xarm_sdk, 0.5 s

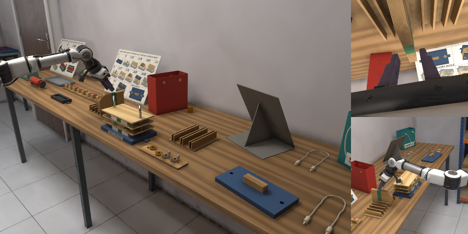R 953 54 147, 50 -14 -85, 27 96 0, 37. Base. Camera -130 -950 550, 81 46 -37, 49 -87 -1
arm.set_servo_cartesian([953.4, 54.4, 146.9, -180.0, 31.4, 164.6])
arm.set_gripper_position(284)
base.move(0.0, 0.0, 0.0)

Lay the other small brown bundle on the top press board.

arm.set_servo_cartesian([961.4, 53.0, 108.4, -180.1, 31.8, 164.6])
base.move(-0.2, 0.1, 0.0)
